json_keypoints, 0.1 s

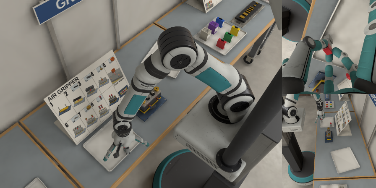R 342 322 73, 0 0 -100, 89 -46 0, 17, tips 0 -17 146, 103 -33 138, 8 13 146, -10 14 147, -102 -33 138. Base. Camera -55 656 1217, 38 -44 -81, -74 -67 1
{"arm": {"points": [341.2, 321.9, 193.3, 325.5, 330.3, 73.2, 358.0, 313.5, 73.4], "thumb": [0.0, -16.6, 146.4], "index": [102.7, -33.4, 137.6], "middle": [8.4, 13.0, 145.8], "ring": [-9.6, 13.8, 146.5], "little": [-102.3, -33.2, 138.1]}, "base": [0.0, 0.0, 0.000]}

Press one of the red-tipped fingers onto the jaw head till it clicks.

{"arm": {"points": [351.0, 293.5, 222.7, 341.9, 298.1, 102.7, 360.1, 289.7, 102.7], "thumb": [0.0, -0.1, 137.2], "index": [96.6, -31.3, 141.6], "middle": [2.3, 1.2, 138.0], "ring": [-0.8, -0.7, 137.6], "little": [-96.8, -31.2, 141.6]}}
